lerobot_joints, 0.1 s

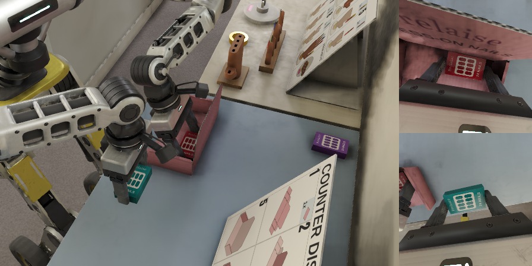R joints 101 30 -102 100 -81 82 -130, 439 -95 87, 0 0 -100, 31 -95 0, 77. L joints 84 29 -98 115 58 -89 106, 435 92 22, 39 13 -91, 30 -95 0, 84. Torso joints 329. Base. Camera 818 -431 753, -38 57 -73, 81 58 3
{"right_j1.pos": 101.3, "right_j2.pos": 29.8, "right_j3.pos": -102.0, "right_j4.pos": 99.6, "right_j5.pos": -81.5, "right_j6.pos": 82.2, "right_j7.pos": -129.7, "right_grip.pos": 70, "left_j1.pos": 84.2, "left_j2.pos": 29.1, "left_j3.pos": -97.7, "left_j4.pos": 114.9, "left_j5.pos": 57.5, "left_j6.pos": -89.1, "left_j7.pos": 106.2, "left_grip.pos": 76, "t1.pos": 328.7, "forward.pos": 0.0, "left.pos": 0.0, "turn_left.pos": 0.0}

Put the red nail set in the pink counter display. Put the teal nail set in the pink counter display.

{"right_j1.pos": 101.3, "right_j2.pos": 29.8, "right_j3.pos": -102.0, "right_j4.pos": 99.6, "right_j5.pos": -81.5, "right_j6.pos": 82.2, "right_j7.pos": -129.7, "right_grip.pos": 67, "left_j1.pos": 84.6, "left_j2.pos": 29.1, "left_j3.pos": -97.3, "left_j4.pos": 115.5, "left_j5.pos": 58.1, "left_j6.pos": -89.8, "left_j7.pos": 106.4, "left_grip.pos": 83, "t1.pos": 328.8, "forward.pos": -0.1, "left.pos": 0.0, "turn_left.pos": 0.0}
